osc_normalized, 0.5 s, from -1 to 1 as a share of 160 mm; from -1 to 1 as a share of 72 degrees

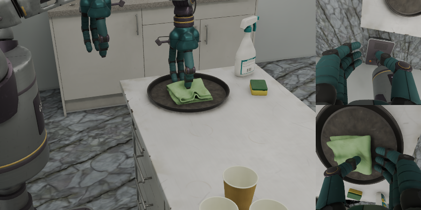R 775 180 48, 0 -10 -99, 3 99 -10, 53, tips 0 -43 232, 37 37 234, 0 39 234, -37 35 234. L 433 294 193, 0 0 -100, 15 -99 0, 52, tips 0 42 232, 37 -39 235, 0 -38 234, -37 -39 235. Camera 294 -1330 783, 20 86 -48, 97 -24 -3

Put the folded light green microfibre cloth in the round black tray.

[-0.006, -0.063, 0.324, 0.003, -0.008, -0.109, 0.48, 0.000, 0.014, 0.001, 0.000, 0.000, 0.000, 0.000, 0.000, 0.000, 0.000, 0.000, 0.000, -0.001, 0.001, 0.000, 0.000, 0.000, 0.000, 0.49, 0.000, 0.000, 0.000, 0.000, 0.000, 0.000, 0.000, 0.000, 0.000, 0.000, 0.000, 0.000]
